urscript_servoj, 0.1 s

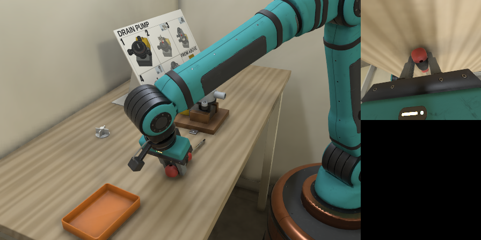R joints -37 17 96 -13 89 151, 617 356 17, -16 -39 -91, 93 -37 0, 34. Camera 508 1040 526, 12 -87 -48, -99 -13 0
servoj([-0.6441, 0.2905, 1.6827, -0.2227, 1.5470, 2.6417])
rq_move(177)

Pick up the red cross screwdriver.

servoj([-0.6441, 0.2907, 1.6831, -0.2237, 1.5475, 2.6422])
rq_move(192)
